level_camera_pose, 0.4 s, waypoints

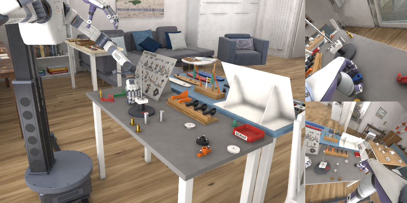R -214 83 1121, 0 99 14, 100 -1 5, 96, tips 15 -12 123, 21 106 124, 4 106 125, -13 107 122, -28 104 102. L -147 582 1533, -6 100 -2, -30 0 95, 36, tips 15 -22 124, 21 -71 125, 4 -74 125, -13 -73 122, -27 -74 109. Base. Camera 598, 0 36 93, 100 0 0
R446521530500599514600499505096t500500500i500500500m500500500r500500500l500500500 L463646633494600498470500595036t500500500i500500500m500500500r500500500l500500500 B500500500

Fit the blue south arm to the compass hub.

L463645633494600498469500595023t500493501i500508501m500507501r500506500l500504500
